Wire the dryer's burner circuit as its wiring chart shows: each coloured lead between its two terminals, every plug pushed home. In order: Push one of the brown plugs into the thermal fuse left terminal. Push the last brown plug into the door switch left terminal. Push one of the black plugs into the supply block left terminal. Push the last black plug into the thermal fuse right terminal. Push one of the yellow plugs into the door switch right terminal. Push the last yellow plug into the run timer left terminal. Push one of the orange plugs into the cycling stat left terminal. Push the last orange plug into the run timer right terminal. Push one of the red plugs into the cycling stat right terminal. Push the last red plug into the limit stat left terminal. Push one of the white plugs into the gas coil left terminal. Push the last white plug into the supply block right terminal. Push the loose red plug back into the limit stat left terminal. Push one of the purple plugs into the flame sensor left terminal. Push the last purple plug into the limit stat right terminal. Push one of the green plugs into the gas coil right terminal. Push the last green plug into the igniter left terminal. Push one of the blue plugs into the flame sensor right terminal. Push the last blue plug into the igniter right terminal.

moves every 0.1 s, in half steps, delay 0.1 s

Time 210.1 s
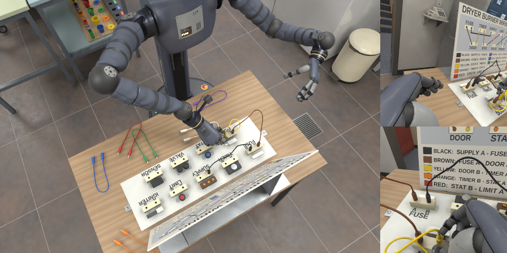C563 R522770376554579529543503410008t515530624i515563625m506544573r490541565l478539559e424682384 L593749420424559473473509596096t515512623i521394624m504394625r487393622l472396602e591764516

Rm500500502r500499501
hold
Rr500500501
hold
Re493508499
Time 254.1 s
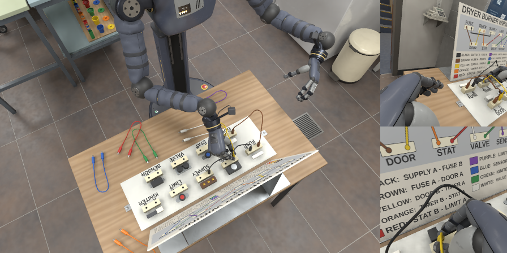C563 R530770353555582485474499403000t515536625i516557626m507544564r490542557l478542551e440749422 L593749420424559473473509596096t515512623i521394624m504394625r487393622l472396602e582743519

R506502495510500517500i502486495m500501499r499501499
R503504496506500508500
R499508498502500504500
R499510498
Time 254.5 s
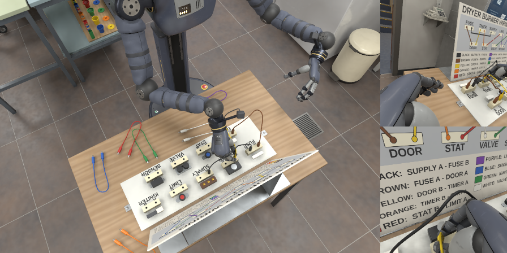C563 R531770352549587489474502403000t515536625i516557626m507545563r490543556l478542551e444747419 L593749420424559473473509596096t515512623i521394624m504394625r487393622l472396602e582743519

hold
hold
hold
Rt501512496i502488496r500500501
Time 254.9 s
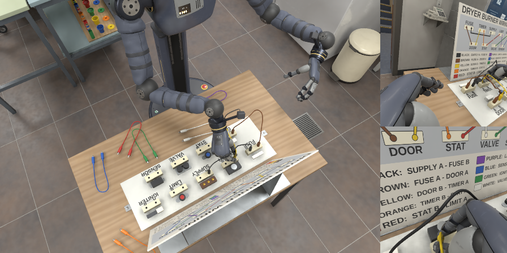C563 R531771352548587489474502403000t515536625i516557626m507545563r490543556l478542551e444747419 L593749420424559473473509596096t515512623i521394624m504394625r487393622l472396602e582743519

Rt501505498i501496498m500498503r500500503l501498502
Rt500497499i500504499m500500506r500498508l500499504
Rt500494499i499507499m500499507r500499506l500498505
Ri499507500r500499503
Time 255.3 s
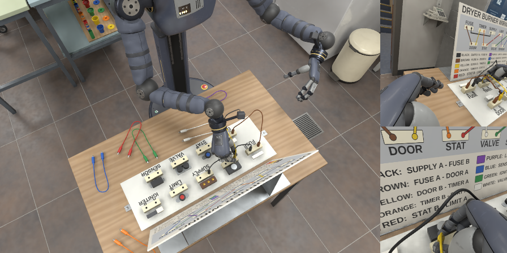C563 R531772352548587489474502403004t515533624i516560625m507544569r490541562l478540555e444747419 L593749420424559473473509596096t515512623i521394624m504394625r487393622l472396602e582744519

Rt499495500m499500502r500500502l500500502
Rt500498500i500501500m499500502r500500502l500500502
Rm500499503
R500500500t500501500m500500503r500500502
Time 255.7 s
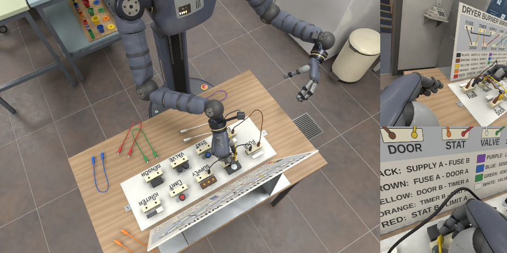C563 R531772352548587489474502403009t515529624i515564625m506543572r490541565l478539558e444747419 L593749420424559473473509596096t515512623i521394624m504394625r487393622l472396602e582743519

Rl501500502
Rm500501501r500499501
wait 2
R496500502498500492500
R493500503498500486500
